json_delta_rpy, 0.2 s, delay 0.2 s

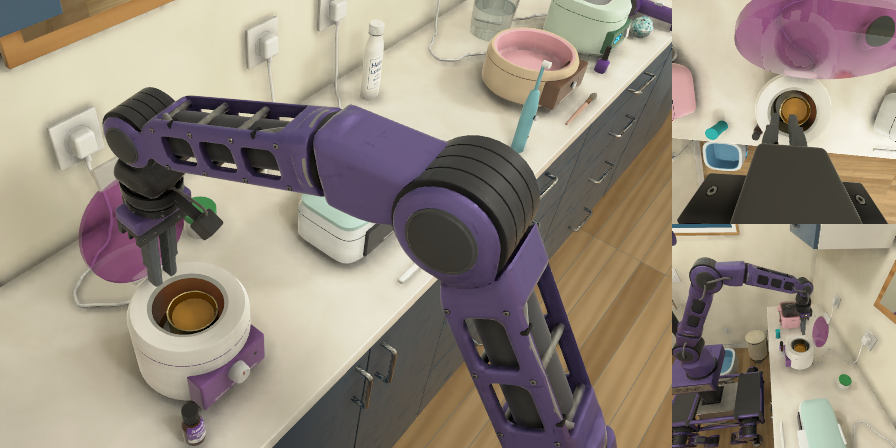R 570 63 1051, 9 0 -100, 2 -100 0, 13. Camera 61 373 1719, 42 -56 -71, -76 -64 6

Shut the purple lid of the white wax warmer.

{"arm": {"position": {"x": 18.3, "y": -5.0, "z": 24.3}, "rotation": {"roll": -0.1, "pitch": -7.4, "yaw": 0.0}, "grip": 0.72}}
